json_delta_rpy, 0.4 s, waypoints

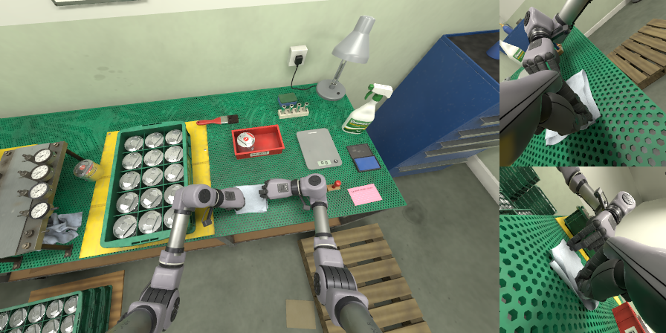R 469 -23 15, 17 53 -83, -33 82 46, 0, tips 14 47 122, 21 51 126, 5 47 125, -12 43 56, -28 40 50. L 398 82 18, 2 -2 -100, -30 95 -2, 0, tips 12 -47 122, 21 -48 125, 5 -50 126, -12 -43 57, -28 -40 51. Base. Head 6 63. Camera 222 7 766, 44 5 -89, 11 -99 0

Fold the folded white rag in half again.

{"right": {"position": {"x": -0.2, "y": 0.2, "z": -0.5}, "thumb": {"thumb_x": 6.4, "thumb_y": 31.1, "thumb_z": -18.8}, "index": {"index_x": -1.9, "index_y": -23.3, "index_z": -11.3}, "middle": {"middle_x": 0.0, "middle_y": -17.1, "middle_z": -11.5}, "ring": {"ring_x": 0.1, "ring_y": -0.1, "ring_z": 0.1}, "little": {"little_x": 0.2, "little_y": 0.1, "little_z": -0.1}}, "left": {"position": {"x": -4.5, "y": 9.2, "z": -3.9}, "rotation": {"roll": 0.0, "pitch": 0.2, "yaw": -0.1}, "thumb": {"thumb_x": 7.7, "thumb_y": -31.7, "thumb_z": -18.2}, "index": {"index_x": -1.9, "index_y": 21.3, "index_z": -10.5}, "middle": {"middle_x": 0.0, "middle_y": 19.9, "middle_z": -13.1}, "ring": {"ring_x": 0.0, "ring_y": 0.0, "ring_z": -1.0}, "little": {"little_x": 0.0, "little_y": 0.0, "little_z": -0.9}}, "base": {"forward": -0.1, "left": 0.0, "turn_left": 0.0}}
